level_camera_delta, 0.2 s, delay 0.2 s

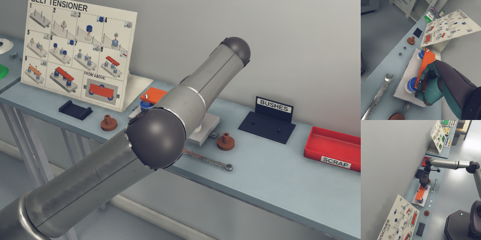R -6 684 853, 0 100 0, -81 0 59, 3, tips 18 34 106, 19 59 108, 7 43 74, -10 40 66, -21 39 60. Base. Camera 1641, -4 64 77, 100 6 0

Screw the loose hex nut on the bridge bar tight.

R500500499501566500497t501506497i501492496m500500497r500500497l501500497 B500500500
